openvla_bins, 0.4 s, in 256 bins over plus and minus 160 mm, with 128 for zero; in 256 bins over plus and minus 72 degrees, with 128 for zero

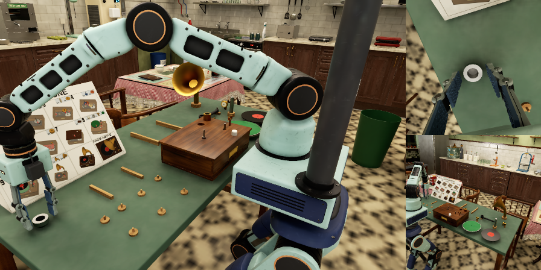R -421 204 704, -3 91 42, 53 -34 78, 53. Base. Camera 530, 3 -91 -42

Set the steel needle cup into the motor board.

127 131 130 128 128 128 95 128 128 128
